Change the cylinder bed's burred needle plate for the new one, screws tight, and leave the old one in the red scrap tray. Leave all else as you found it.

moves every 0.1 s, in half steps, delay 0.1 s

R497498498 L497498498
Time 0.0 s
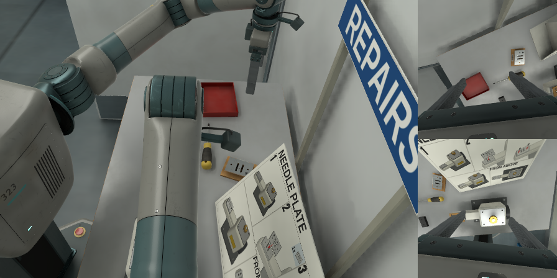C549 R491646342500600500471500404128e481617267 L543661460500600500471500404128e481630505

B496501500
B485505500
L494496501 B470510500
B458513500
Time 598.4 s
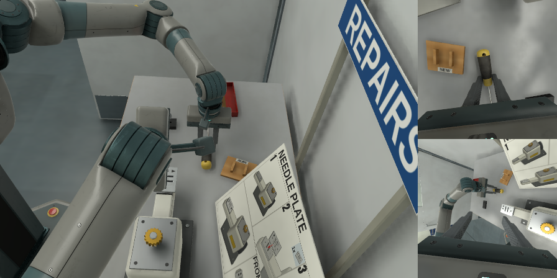C549 R483631370504570571497571430088e432617260 L509716434500600500400500506042e464641507

hold
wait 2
L498492499
L498486499500500500506
L499472502
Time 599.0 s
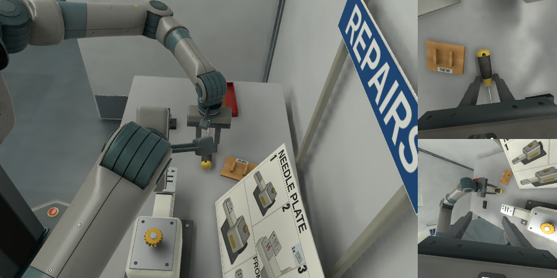C549 R483631370504570571497571430088e432617260 L509716434500600500400500506042e464641507

L499460502501500498513
L498444499
L498428496500500500507
L496416499497500501500
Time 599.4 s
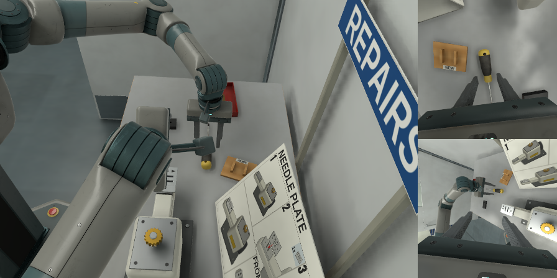C549 R483631370504570571497571430088e432617260 L509711434501600500400501506055e464639507

L492410504492500502506
L487406513487500501500
L482406517482500502507
L481404521480500501500
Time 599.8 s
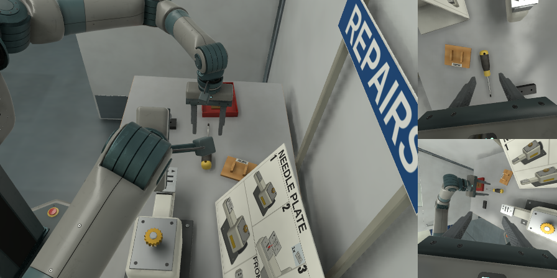C549 R483631370504570571497571430088e432617260 L508694435500600495400500506075e464633510

L478404522477500502506
L478404522477500502500
L476406522476500503505
L476412522477500502500
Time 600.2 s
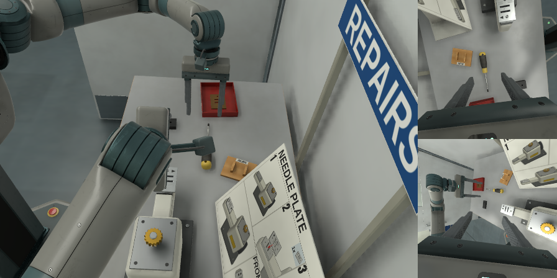C549 R483631370504570571497571430088e432617260 L505680439500599484400501506081e457627519

L477420521479500503503
L482432517482500502500
L487444513484500502500
L492460509e487482513
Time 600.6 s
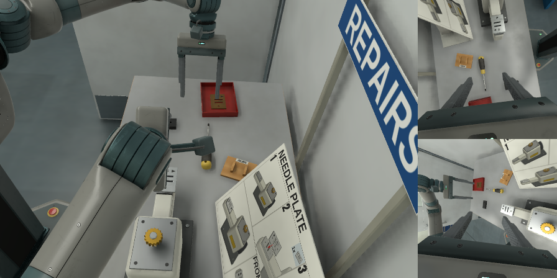C549 R483631370504570571497571430088e432617260 L502665443498595470400500506089e450622526

L494472506493500500500
hold
L496492502
hold
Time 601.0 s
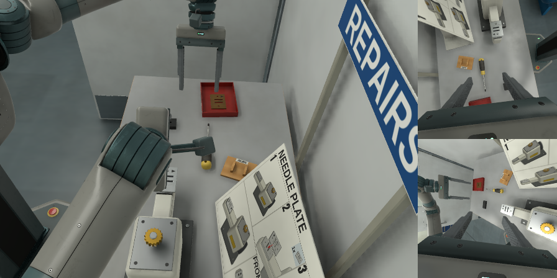C549 R483631370504570571497571430088e432617260 L501660444498594466400500506089e447619529

hold
L497498498
hold
hold
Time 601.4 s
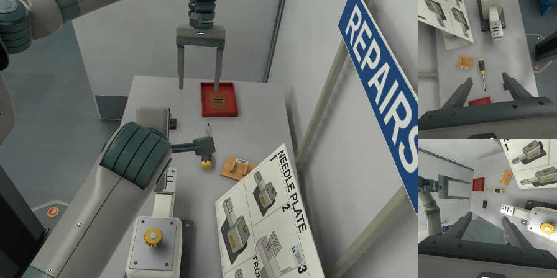C549 R483631370504570571497571430088e432617260 L501660444498594466400500506089e447619529

hold
hold
hold
hold
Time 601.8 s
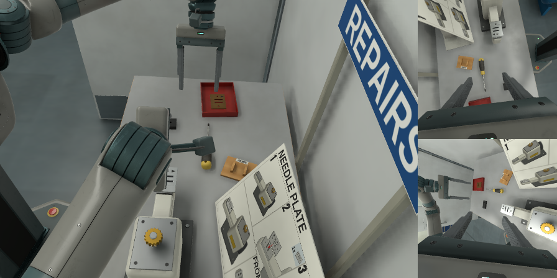C549 R483631370504570571497571430088e432617260 L501660444498594466400500506089e447619529

done
